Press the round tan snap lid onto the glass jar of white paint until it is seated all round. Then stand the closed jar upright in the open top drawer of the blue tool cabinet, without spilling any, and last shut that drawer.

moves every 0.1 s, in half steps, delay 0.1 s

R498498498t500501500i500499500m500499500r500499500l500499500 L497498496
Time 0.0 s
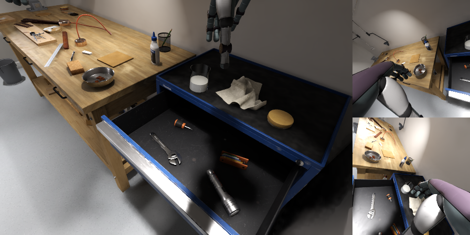C543 R523536342500600500497500600114t515476637i521609641m504609641r487610636l472611618e480492238 L415522353500600500503500400114t515524637i521391641m504391641r487390636l472389618e345492272

R504502499500502500500t500504502i500495500m500495500r500495500l500496502
R512508502500504500500t500505502
R531524507500510500500i500501500m500501500r500496500
R553540516500516500500t500507502i500500501m500501500 L498498498
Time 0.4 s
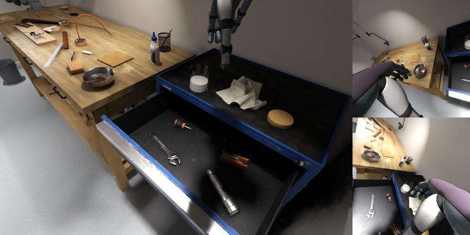C543 R524537343500600500498500600110t515480639i521605641m504605641r488605636l472607620e480492239 L415522353500600500503500400114t515524637i521391641m504391641r487390636l472389618e345492272

R574558523500522500500t500501500i500498500m500498500
R592570531500528500500t500498500
R604578531502530498500
R606582535502532498500
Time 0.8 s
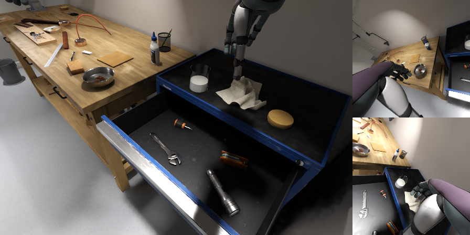C543 R536546347499600500510501599108t515481639i521603641m504604641r488604636l472607620e483492245 L415522353500600500503500400114t515524637i521391641m504391641r487390636l472389618e345492272

R608584532502532498500
R608584534500534498500
R610582534500532498500
R610584534500532498500
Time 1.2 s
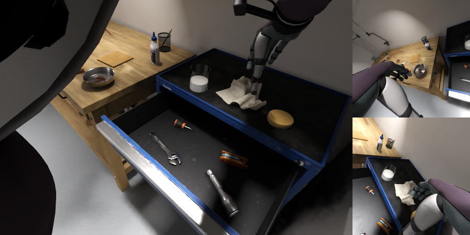C543 R553559352499600499528501596108t515480639i521603641m504604641r488604636l472607620e488495257 L415522353500600500503500400114t515524637i521391641m504391641r487390636l472389618e345492272

R608584534502532498500
R608586532502534498500
R606588533502534498500
R604592533502534500500
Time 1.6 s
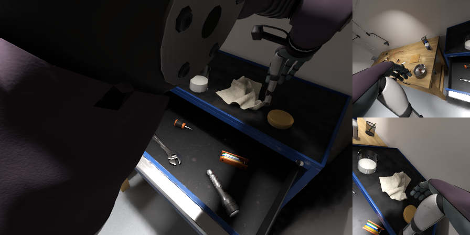C543 R570573358500600499544501590108t515480639i521603641m504604641r488604636l472607620e494501271 L415522353500600500503500400114t515524637i521391641m504391641r487390636l472389618e345492272

R598590532502532500500
R589586529502530498500
R572570521502524498500
R553552516502518498500
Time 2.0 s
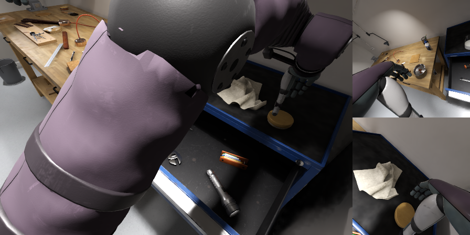C543 R585587363499600500559501581108t515480639i521603641m504604641r488604636l472607620e501511284 L415522353500600500503500400114t515524637i521391641m504391641r487390636l472389618e345492272

R532532509
hold
hold
hold
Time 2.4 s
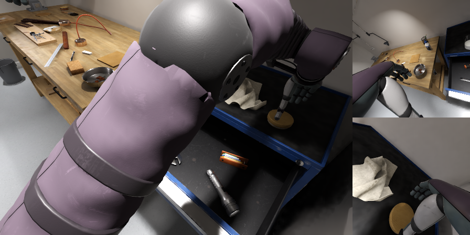C543 R591593365500600500563500577108t515480639i521603641m504604641r488604636l472607620e505517289 L415522353500600500503500400114t515524637i521391641m504391641r487390636l472389618e345492272

R500496498
hold
Rt500501500i500499500m500499500r500499500l500499501
R498502498t500505501i500495500m500495500r500495500l501494501
R497512496500502500500
R497528494i500495500m500495500r500495500
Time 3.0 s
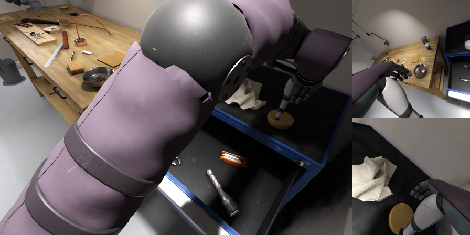C543 R591593365500600500563500577105t515482639i521602641m504602641r488603636l472605621e505517290 L415522353500600500503500400114t515524637i521391641m504391641r487390636l472389618e345492272

R499544494i500496500m500496500r500496500l500498499
R499550494
R499546494t500498500i500499500m499500500
R497532496t500504501i500496500m500498500
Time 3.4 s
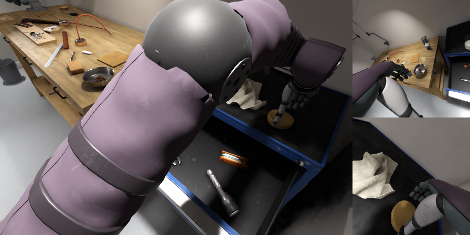C543 R591599365500600500564500577095t515486641i521596641m504596641r488597636l473599621e505519291 L415522353500600500503500400114t515524637i521391641m504391641r487390636l472389618e345492272

Rt500501499i500499500m500499500
Ri500501500
Rt500500499i500502500
Rt500505501i500497500m500498500
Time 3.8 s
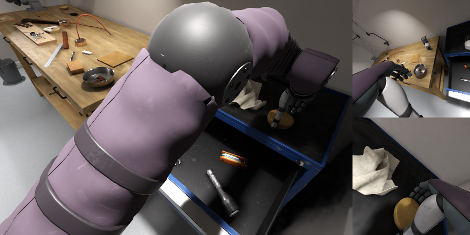C543 R591603365500600500564500577092t515488640i521594641m504595641r488597636l473599621e506520291 L415522353500600500503500400114t515524637i521391641m504391641r487390636l472389618e345492272

Rt500514503i500491500m500496500
Rt500500499i500501500m500501500
hold
R497496496
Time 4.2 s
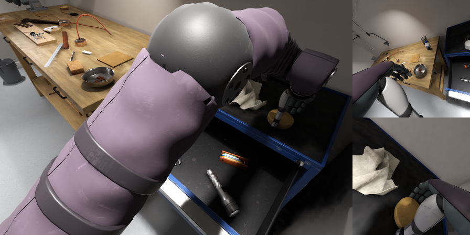C543 R591603365500600500564500577080t515496642i521590641m504593641r488597636l473599621e506520291 L415522353500600500503500400114t515524637i521391641m504391641r487390636l472389618e345492272

R495494497
hold
hold
hold
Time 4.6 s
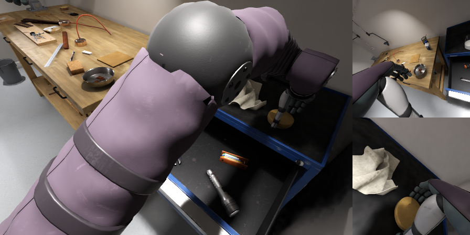C543 R591603364500600500564500577092t515489639i521595641m504596641r488597636l473599621e506519291 L415522353500600500503500400114t515524637i521391641m504391641r487390636l472389618e345492272

hold
Rt500506500i500495500m500495500r500495500l500495500
hold
Rt500506500i500495500m500495500r500495500l500495500
Rt500506500i500495500m500495500r500495500l500495500
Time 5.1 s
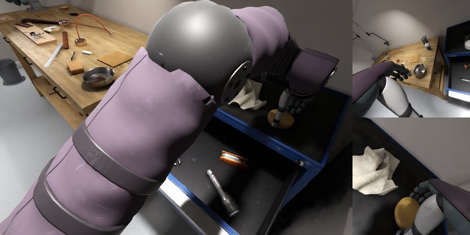C543 R591603364500600500564500577082t515494639i521591641m504591641r488592636l473594621e506519291 L415522353500600500503500400114t515524637i521391641m504391641r487390636l472389618e345492272

Ri500495500m500495500r500495500l500495500
Rt500505500i500495500m500495500r500495500l500495500
Ri500498500m500499500r500495500l500496500
Rt500516500i500492499m500496499
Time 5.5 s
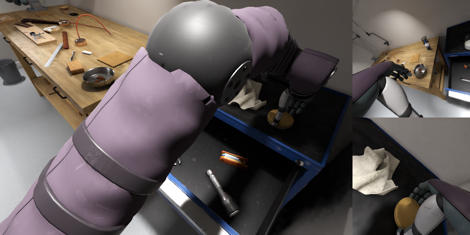C543 R591603364500600500564500577075t516498639i521587641m504588641r488586636l473588621e506519291 L415522353500600500503500400114t515524637i521391641m504391641r487390636l472389618e345492272

Rt500527499i500487499m500493499
Rt501530498i499484498m500491498
R497488496t501530498i499483498m500489498r500496500l499498500
R497476496
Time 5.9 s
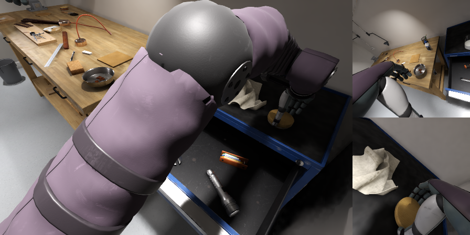C543 R591603364500600500564500577072t515501640i521587641m504588641r488584636l473586621e506519291 L415522353500600500503500400114t515524637i521391641m504391641r487390636l472389618e345492272

R496450499r500495499
R492420501
R478398513
R452390531
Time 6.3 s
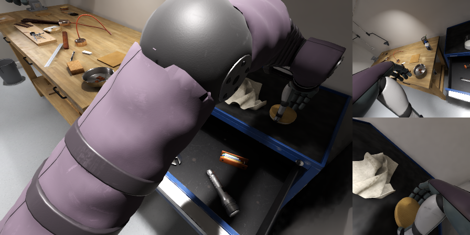C543 R591595365500600500564500577072t516500640i521586641m503588640r487583636l472584621e505518290 L415522353500600500503500400114t515524637i521391641m504391641r487390636l472389618e345492272

R425400554
R401424570
R389444582500498500500
R382456587
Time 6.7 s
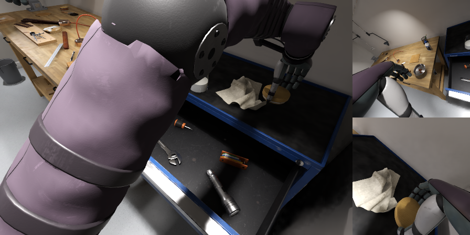C543 R579581373500600500564500577072t516500640i521586641m503588640r487583636l472584621e498512290 L415522353500600500503500400114t515524637i521391641m504391641r487390636l472389618e345492272

R380460587
R376462588500498500500
R376466590500496500500
R376472590
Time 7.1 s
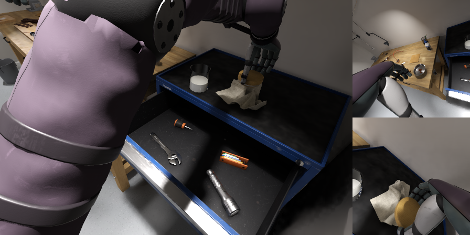C543 R563576385500600500563500577072t516500640i521586641m503588640r487583636l472584621e490509293 L415522353500600500503500400114t515524637i521391641m504391641r487390636l472389618e345492272

R376480592
R374488592500498498500
R376498588
R383502582500498500500
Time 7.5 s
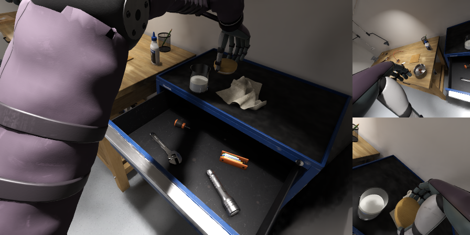C543 R542573402500600500562500578072t516500640i521586641m503588640r487583636l472584621e482509299 L415522353500600500503500400114t515524637i521391641m504391641r487390636l472389618e345492272

R401502570500498500500
R423502552
R449500534
hold
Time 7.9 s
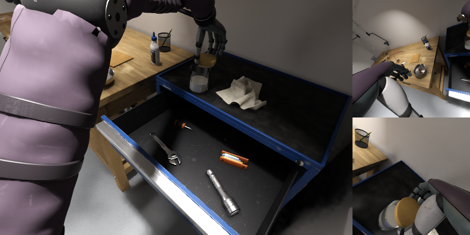C543 R527573412500600500561500579072t516500640i521586641m503588640r487583636l472584621e474512306 L415522353500600500503500400114t515524637i521391641m504391641r487390636l472389618e345492272

hold
hold
hold
R498498498
hold
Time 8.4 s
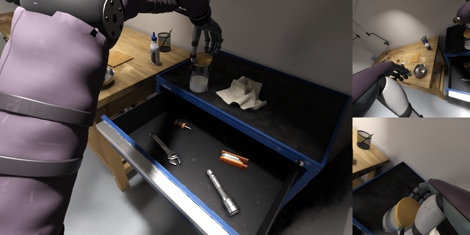C543 R525573414500600500561500579072t516500640i521586641m503588640r487583636l472584621e473513307 L415522353500600500503500400114t515524637i521391641m504391641r487390636l472389618e345492272

R498504498t500530498m501490499r501496500
R500514498502500502500
R500524498
R500528498502500502500
R500526500502500502500
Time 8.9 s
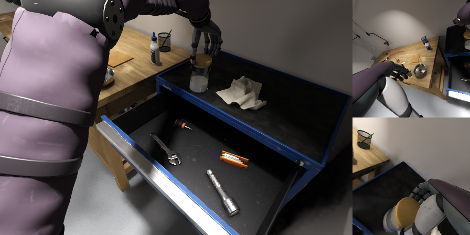C543 R525576414499600500561500579072t515500640i521586641m504588641r488583636l472584621e473513307 L415522353500600500503500400114t515524637i521391641m504391641r487390636l472389618e345492272

R498526498
R498522498
R498520498
R498514498
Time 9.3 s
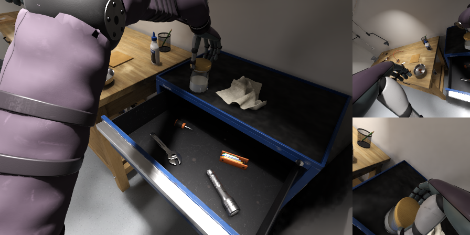C543 R525580414499600501561500579072t515500640i521586641m504588641r488583636l472584621e473514308 L415522353500600500503500400114t515524637i521391641m504391641r487390636l472389618e345492272

R498510498
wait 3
R497508496
R497512496
R497516496
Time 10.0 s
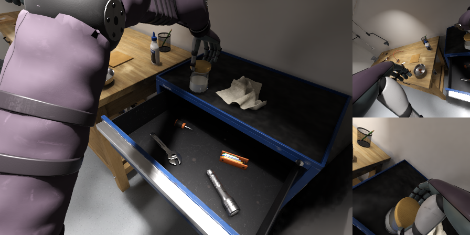C543 R525582415499600501561500579072t515500640i521586641m504588641r488583636l472584621e473514308 L415522353500600500503500400114t515524637i521391641m504391641r487390636l472389618e345492272

R498520498
R498522498
R498526498
hold
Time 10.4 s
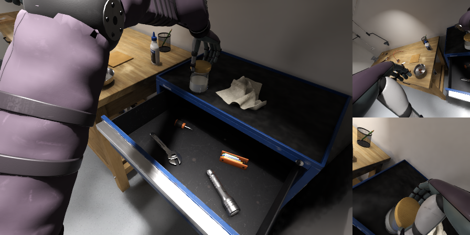C543 R525582414499600502561499579072t515500640i521586640m504588640r488583636l472584621e473514308 L415522353500600500503500400114t515524637i521391641m504391641r487390636l472389618e345492272

hold
hold
R497524496t501523499i500488499m500493499r500497500
Rt500508500i500496500m500498500r500499500
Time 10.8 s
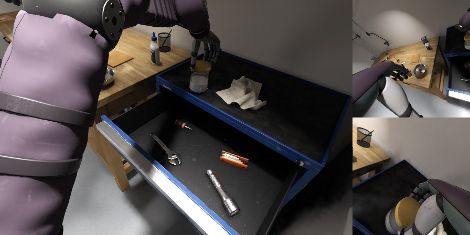C543 R525582415499600502561499579072t515500640i521586640m504588640r488583636l472584621e473514308 L414522353500600500503500400114t515524637i521391641m504391641r487390636l472389618e345492272

Rt500499500i500501500m500501500r500501500l500501500
Rt499497500i500503500m500503500r500503500l500504500
Rt499495500i500505500m500505500r500505500l500506500
Rt500487500i500511500m500511500r500514500l500510500
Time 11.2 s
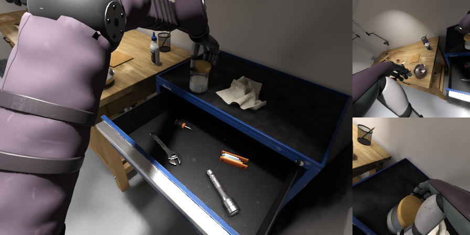C543 R525586415499600501561500579077t515497640i521588640m504590640r487585636l472587621e473515309 L415522354500600500503500400114t515524637i521391641m504391641r487390636l472389618e345492272

Rt500490500i500508500m500506500l501508500
Rr500507500
Rl500504500
R498502498502500498500l500504500
R497506496503500495500
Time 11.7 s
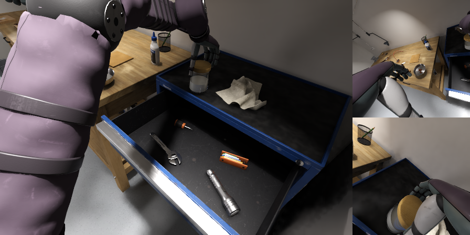C543 R525586414499600501561500579096t515487640i521597640m504597640r487598636l473597621e473515309 L415522353500600500503500400114t515524637i521391641m504391641r487390636l472389618e345492272

R497516496509500491500
R497522496510500488500
R499522494510500488500
R497516494509500491500
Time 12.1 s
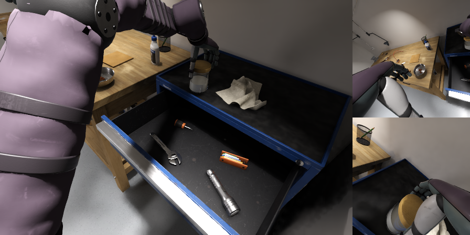C543 R525588414502600504561495579095t515487640i521597640m504597640r487597636l473600621e470514308 L415522353500600500503500400114t515524637i521391641m504391641r487390636l472389618e345492272

R497508496
hold
hold
hold
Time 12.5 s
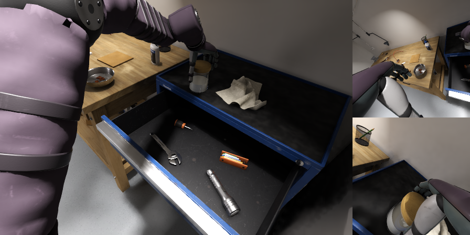C543 R525590414506600508561490579095t515487640i521597640m504597640r487597636l473600621e467513308 L415522353500600500503500400114t515524637i521391641m504391641r487390636l472389618e345492272

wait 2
Rt500505500i500494500m500495500r500495500l500495500
hold
Rt500505500i500494500m500495500r500495500l500496500
Rt500504499i500494500m500495500r500495500l500496500
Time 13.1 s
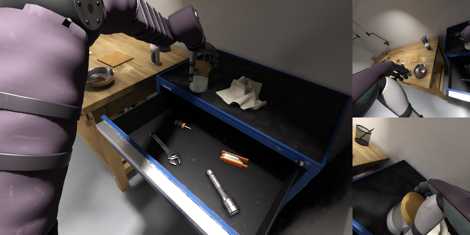C543 R525590414506599508561490579087t515491640i521592640m504593640r487594636l473596621e467513308 L415522353500600500503500400114t515524637i521391641m504391641r487390636l472389618e345492272

Rt500504500i500494500m500495500r500495500l500496500
Rt500505500i500495500m500495500r500495500l500496500
Rt500505500i499500500m500495500r500495500l500496500
Rt500505500m501500500r500495500l500496500
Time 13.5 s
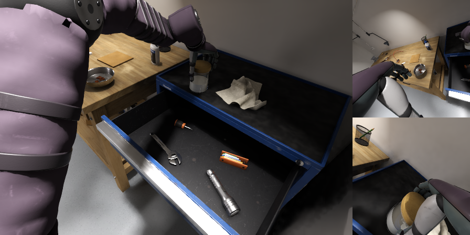C543 R525590414506599508561490579076t515496640i521587640m504588640r487588636l473591621e467513308 L415522353500600500503500400114t515524637i521391641m504391641r487390636l472389618e345492272

R497498496t500505501i500496500m500499500r500495500l500494500
Rt500515501i500489500m500495500
Rt501526499i500483498m500491499
Rt501529499i499483498m500491499r501496499
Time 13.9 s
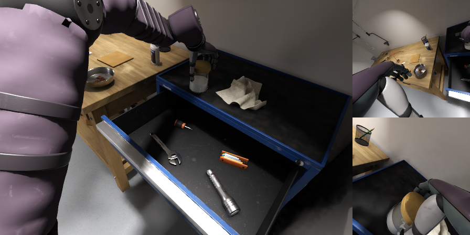C543 R525590414506599508561490579073t515499640i521585641m504587641r487582636l473584621e467513308 L415522353500600500503500400114t515524637i521391641m504391641r487390636l472389618e345492272

R500496498t501530497i499482497m500490498l500499500
R500486498
R499470496r500496500
R498440484502502500500t500529498
R493416467502504498500
R487420427502510498500
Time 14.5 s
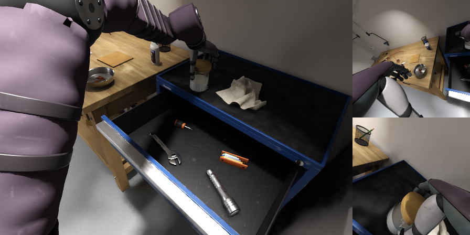C543 R526588414506600508561490579071t516500640i521585640m503587640r487582636l473583621e467512307 L415522353500600500503500400114t515524637i521391641m504391641r487390636l472389618e345492272

R484446391500516498500
R481474363500520500500
R482490351500522500500
R481496347500522502500
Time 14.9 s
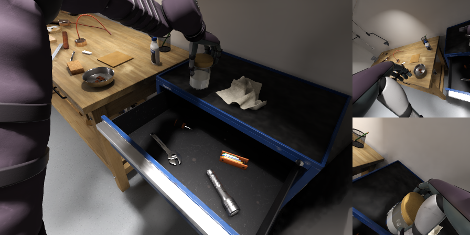C543 R524578401508599508566489574071t516499640i521585640m503587640r487582636l473583621e462502296 L415522353500600500503500400114t515524637i521391641m504391641r487390636l472389618e345492272

R481498345498524500500
R480500343498524500500e430462409
R480500343498524500500
R478498343498524500500
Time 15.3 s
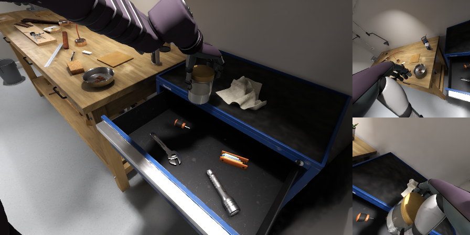C543 R521578377508599508575489566071t516499640i521585640m503587640r487582636l473583621e451494281 L415522353500600500503500400114t515524637i521391641m504391641r487390636l472389618e345492272

R481500345498524500500
R481512349498524500500
R482532357498526500500
R484566381498528500500
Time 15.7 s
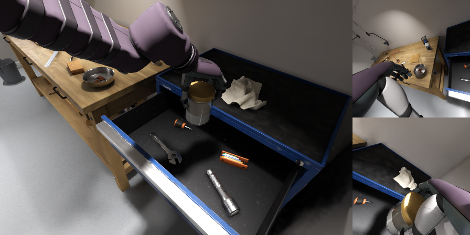C543 R518580354509599506582489556071t516499640i521585640m503587640r487582636l473583621e438491268 L415522353500600500503500400114t515524637i521391641m504391641r487390636l472389618e345492272

R488596409500530500500
R494622444500528498500
R497636468500526498500
R500644486498524500500
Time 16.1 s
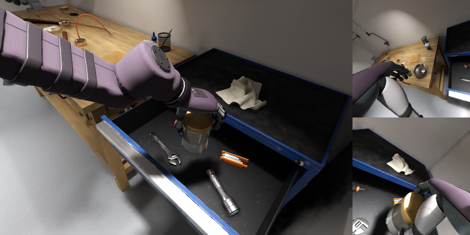C543 R516593338509599505590489543071t515499640i521585640m503587640r487582636l473583621e424496273 L415522353500600500503500400114t515524637i521391641m504391641r487390636l472389618e345492272

R500646490498524500500
R499642492498522500500
R499630494500520500500
R499602494500516500500t499529498i499483498m501490499r501496499
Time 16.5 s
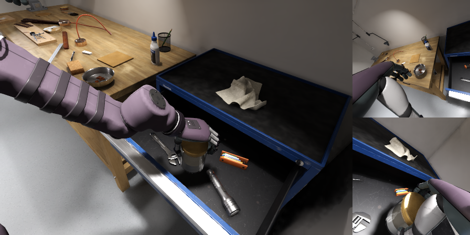C543 R516613337510599504594489532071t516499640i521585640m503587640r487582636l473583621e416512297 L415522353500600500503500400114t515524637i521391641m504391641r487390636l472389618e345492272

R499572496500512500500
R499538496
hold
hold
